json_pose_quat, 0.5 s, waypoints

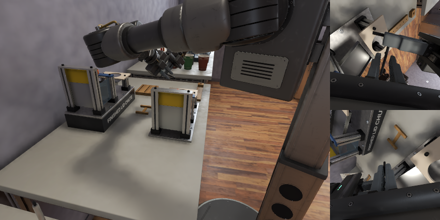R 539 -105 999, 21 68 -70, -20 -67 -71, 4. L 497 -90 1003, -21 -67 -71, -21 -68 70, 20. Base. Camera -52 664 1301, 53 -70 -47, -79 -61 1
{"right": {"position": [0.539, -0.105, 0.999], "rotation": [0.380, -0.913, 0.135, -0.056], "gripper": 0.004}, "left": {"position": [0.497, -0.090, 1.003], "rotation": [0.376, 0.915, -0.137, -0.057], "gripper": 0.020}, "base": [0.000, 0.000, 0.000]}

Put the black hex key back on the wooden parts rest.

{"right": {"position": [0.538, -0.105, 0.999], "gripper": 0.000}, "left": {"rotation": [0.376, 0.915, -0.136, -0.056], "gripper": 0.000}}
